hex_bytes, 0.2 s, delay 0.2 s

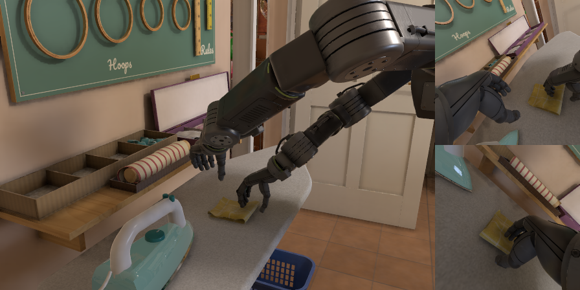R 91 457 904, -9 100 -1, -89 -7 45, 41, tips 12 13 104, 17 66 105, 3 66 105, -10 66 102, -24 68 92. L -7 320 817, 10 96 28, 46 20 -86, 40, tips 13 -13 104, 18 -65 105, 3 -65 106, -11 -66 102, -23 -68 92. Base. Camera 1366, 0 30 95, 100 0 0

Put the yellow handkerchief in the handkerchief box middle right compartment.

7FF80181580080080082C800800800800800800800800800800800800800800800800800800800800800805800800800800800800800800800800800800800800800800800800
